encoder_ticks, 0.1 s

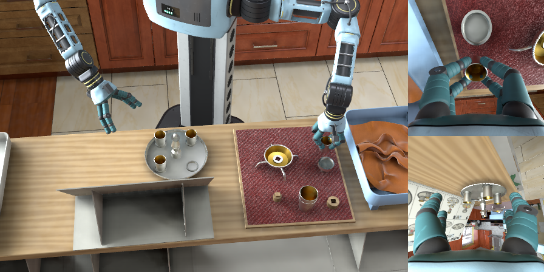R joints -67 131 41 114 140 -18 -150, 454 -78 111, 16 69 -71, -97 22 0, 112, tips 19 -66 131, 19 66 131, -19 66 131, -19 -66 131. L joints 93 112 -105 104 -94 78 -79, 289 567 80, 0 0 -100, 31 -95 0, 13, tips 19 14 130, 19 -15 130, -19 -14 130, -19 15 130. Torso joints 669. Base. Camera 1494 602 1525, -58 -22 -78, -36 93 0
1289,3540,2520,3344,3638,1838,344,112,19,-66,131,19,66,131,-19,66,131,-19,-66,131,3105,3317,851,3228,978,2935,1150,13,19,14,130,19,-15,130,-19,-14,130,-19,15,130,669,0,0,2048

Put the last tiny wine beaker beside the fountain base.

1289,3540,2519,3344,3638,1838,345,112,19,-66,131,19,66,131,-19,66,131,-19,-66,131,3105,3319,858,3230,979,2942,1151,0,19,7,127,19,-3,126,-19,-4,125,-19,3,126,669,0,0,2048
